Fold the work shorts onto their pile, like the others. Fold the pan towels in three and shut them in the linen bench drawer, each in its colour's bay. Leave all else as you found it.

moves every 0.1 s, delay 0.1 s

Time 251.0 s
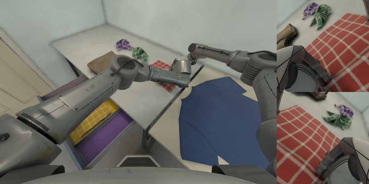C551 R580638419499600501423499563011t516535634i525561636m506562635r489556632e614558324 L549639387499600500565501424007t517462635i525438636m506440635r489443632e489564325 E500552

R500503498t501504500i500493499m500495500 Lt501495500i500506500m500505500
Rt501504500i500493499m500495500r500498500 Lt501494500i500507499m500505500
Rt501505500i500494499m500495500 Lt501493499i500508498m500506499
Rt501505500m500495500 Lt501491498i498507498m500503499
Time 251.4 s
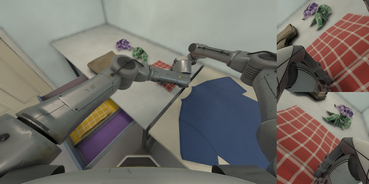C551 R580638419499600501423499563000t517539634i526555636m506556635r489552631e614558324 L549639387499600500565501424001t517460636i526442637m507443636r489448632e489564325 E500552

R499503498t501504500m500495500 Lt503478492i496514495m499507496
Rt502514496i497491497m500496498 Lt504467486i494519492m499510495
Rt503526490i495485494m499492496 Lt505464483i495521490m499512494
Rt504535484i494480491m499490494 Lt505464483i493520491
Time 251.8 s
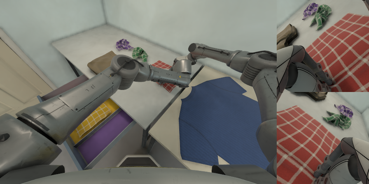C551 R580638419499600501423499563000t517540635i526554636m507554636r489552631e614558324 L549639387499600500565501424000t517458635i529446636m506444636r489448632e489564325 E500552

Rt504534484 Lt504466484i491518492
Rt504532485 Lt504469485i494521491
Rt504531485 L498502498t504470485i494522490
R499499499t504531485 L499499500t502477487i493519491
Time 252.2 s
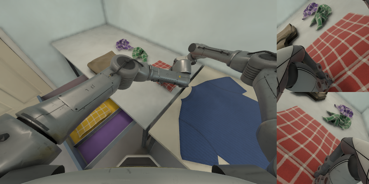C551 R580638419499600501423499563000t517543634i525553635m507554636r489552631e615558324 L549639387499600500565501424000t519447632i527445636m506451633r489448632e489564325 E500552

Rt504531485 Lt502477488
Rt504531486 Lt502477488
Rt503530486 Lt502477488
Rt503530486 Lt502477488
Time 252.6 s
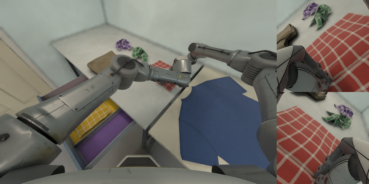C551 R580638419499600500423499563000t518545634i525553635m508554636r489552631e614558323 L549639387499600500565501424000t519447632i527443637m506452633r489448632e489564325 E500552

Rt503529486 Lt502477488
Rt503529486 Lt502477488
Rt503529486 L498498498t502477488
R499498498t503529486 L498496498t502477488
R499496498t503529486 L499495498t502477488
R499495498t503529486 L499494498t502477488
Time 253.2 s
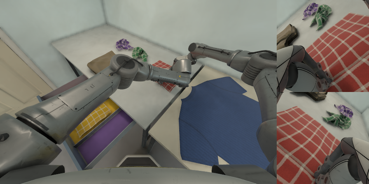C551 R580638419499600500423499563000t518545634i525552635m508554636r489552631e615558323 L548638387499600500565501424000t519447632i527443637m506452633r489448632e488563325 E500552

R499493498t503528486 L499493498t502477488
R499491498t503529486 L498492499t502477488
R500491499t503529486 L498491499t502477488
R500491499t503529486 L499492499t502477488
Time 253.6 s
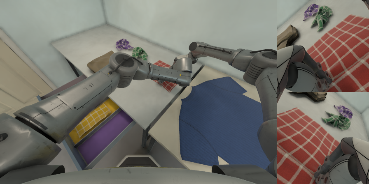C551 R580636419499600501423499563000t518545634i525552635m508554636r489552631e615556323 L548636386499600500565501424000t519447632i527443637m506452633r489448632e488562326 E500552

R499492499t503529486 L499493499t502477488
R498494498t503529486 L499494499t502477488
R498495498t503529486 L498495499t502477488
R499496498t503529486 L498496498t502477488
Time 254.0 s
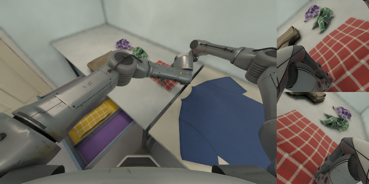C551 R580633419499600501423499563000t518545634i525552635m508554636r489552631e616555322 L549633387499600500565501424000t519447632i527443637m506452633r489448632e487560326 E500552

Rt503529486 Lt502477488
Rt503529486 Lt502477488
Rt503529486 L499499499t502477488
Rt503529486 Lt502477488
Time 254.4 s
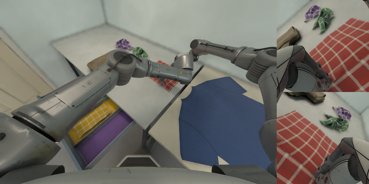C551 R580632419499600500423499563000t518545634i525552635m508554636r489552631e616554322 L548632386499600500565501424000t519447632i527443637m506452633r489448632e487560326 E500552

Rt503529486 Lt502477488
Rt503529486 Lt502477488
Rt503529486 Lt502477488
Rt503529486 Lt502477488
R499498499t503529486 Lt502477488
Rt503529486 Lt502477488
Rt503529486 Lt502477488
Rt503529486 Lt502477488
Rt503529486 Lt502477488
Rt503529486 Lt502477488
Rt503529486 Lt502477488
Rt503529486 Lt502477488
Rt503529486 Lt502477488
Rt503529486 Lt502477488
Rt503529486 Lt502477488
Rt503529486 Lt502477488
Rt503529486 Lt502477488
Rt503529486 Lt502477488
Rt503529486 Lt502477488
Rt503529486 Lt502477488
Rt503529486 Lt502477488
Rt503529486 Lt502477488
Rt503529486 Lt502477488
Rt503529486 Lt502477488
R498495499t503529486 L498496499501500500500t502477488
R498491499501500500500t503529486 L498492499t502477488
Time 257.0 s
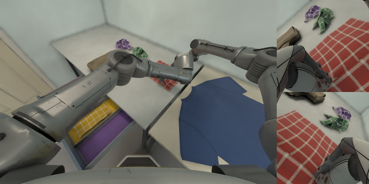C551 R580632419499600500423499563000t518545634i525552635m508554636r489552631e616554322 L549632386499600500565501424000t519447632i527442637m506452633r489448632e487560326 E500552

R498486500t503529486 L497487500501500501500t502477488
R497482500501501501500t503529486 L497482501t502477488
R496477501501501502500t503529486 L496477501501501501500t502477488
R495474502502501502500t503529486e499488501 L494474501502501501500t502477488e496484504
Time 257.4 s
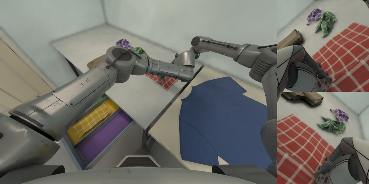C551 R579626420498600502423497564000t518545634i525552635m508554636r489552631e617552322 L548626387498600502565503424000t519447632i527442637m506452633r489448632e486557327 E500552

R493473501t503529486 L492474502502501502500t502477488
R493472500502501501500t503529486 L492475502t502477488
R493474498502501501500t503529486 L492476501501501502500t502477488
R493475498502501502500t503529486 L492477500502501502500t502477488
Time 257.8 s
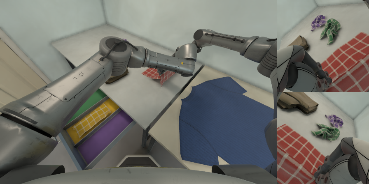C551 R577615421496600504424494565000t518545634i525552635m508554636r489552631e619546321 L545616389495600504564506423000t519447632i527442637m506452633r489448632e483550329 E500552

R492476497503502502500t503529486 L491476500503502502500t502477488
R491476497503503502500t503529486 L490475499503504502500t502477488
R491475496503504503500t503529486 L488475499503504502500t502477488e488483504
R490475495503504503500t503529486 L486476499503503503500t502477488e488481503
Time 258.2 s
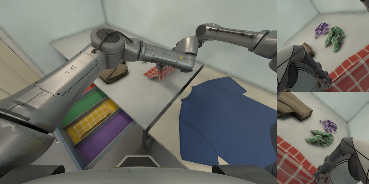C551 R574605420493599508427489567000t518545634i525552635m508554636r489552631e622540319 L541606389492599509560512421000t519447632i527442637m506452633r489448632e478544331 E500552

R490474495504504503500t503529486e504484495 L486475499503504503500t502477488
R490476494504504503500t503529486 L486475499503504503500t502477488
R489475494504504502500t503529486 L485475499503504502500t502477488
R488476493503503502500t503529486 L484477498503504502500t502477488
